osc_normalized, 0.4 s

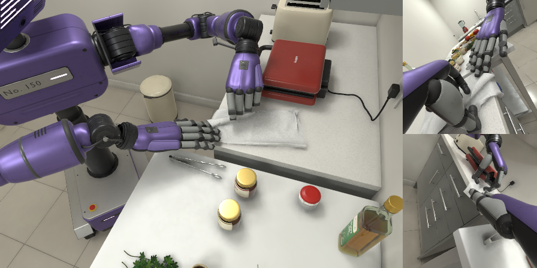R 576 387 861, 12 17 -98, -2 99 17, 52, tips 97 182 131, 47 251 169, 8 269 178, -31 254 170, -70 215 149. L 535 674 921, 21 -15 -97, -79 56 -26, 23, tips 29 -47 195, 29 -117 198, 11 -76 130, -17 -71 116, -37 -68 105. Camera 1203 285 1754, -59 21 -78, 42 91 -7

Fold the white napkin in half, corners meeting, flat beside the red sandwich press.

[-0.009, -0.008, -0.002, 0.000, 0.000, 0.000, 0.39, 0.000, 0.000, 0.000, 0.000, 0.000, 0.000, 0.000, 0.000, 0.000, 0.000, 0.000, 0.000, 0.000, 0.000, 0.000, -0.039, 0.014, -0.001, 0.000, 0.000, 0.000, 0.72, 0.000, 0.000, 0.000, 0.000, 0.000, 0.000, 0.000, 0.000, 0.000, 0.000, 0.000, 0.000, 0.000, 0.000, 0.000]
